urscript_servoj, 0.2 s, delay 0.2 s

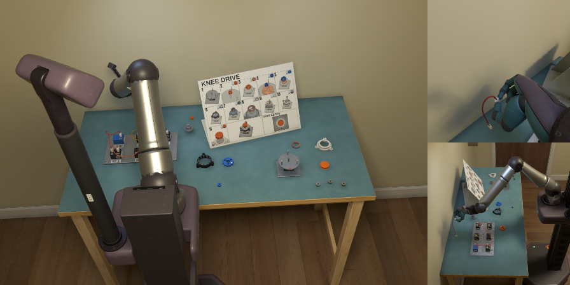R joints -8 51 20 83 80 -40 -17, 739 175 211, 55 32 -77, 57 -82 6, 1, tips 18 34 107, 19 56 107, 6 45 63, -10 43 56, -22 42 51. Torso joints 794. Base. Camera -791 -227 1429, 69 4 -72, -1 -100 -7
servoj([-0.1454, 0.8879, 0.3508, 1.4403, 1.4018, -0.7051, -0.2980])
rq_move(252)
set_thumb([0.018, 0.034, 0.107])
set_index([0.019, 0.056, 0.107])
set_middle([0.006, 0.045, 0.063])
set_ring([-0.010, 0.043, 0.056])
set_little([-0.022, 0.042, 0.051])
set_torso([0.794])
set_base([0.000, 0.000, 0.0000])

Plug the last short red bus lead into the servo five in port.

servoj([-0.1559, 0.9228, 0.3549, 1.4150, 1.3869, -0.7094, -0.2041])
rq_move(254)
set_thumb([0.019, 0.039, 0.104])
set_index([0.019, 0.052, 0.105])
set_little([-0.022, 0.042, 0.050])
set_base([0.000, 0.000, 0.0002])
